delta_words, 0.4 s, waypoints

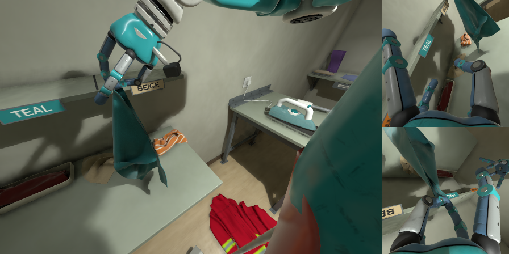R -158 89 261, -68 72 -15, -70 -70 -15, 0, tips 0 -4 121, 75 0 122, 0 4 121, -75 0 122. L -399 164 49, 26 31 91, 96 0 -27, 50, tips 0 32 123, 96 0 108, 0 -31 124, -96 0 109. Base. Head -45 38. Camera 1284, 0 62 79, 100 0 0

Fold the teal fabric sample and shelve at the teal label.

R left 19 up 38 near 6 cw 7 tipleft 2t500523480i500500500m500468469r500500500 L right 1 down 1 close 1t500500500i500500500m500501500r500500500 B501500500 E502499
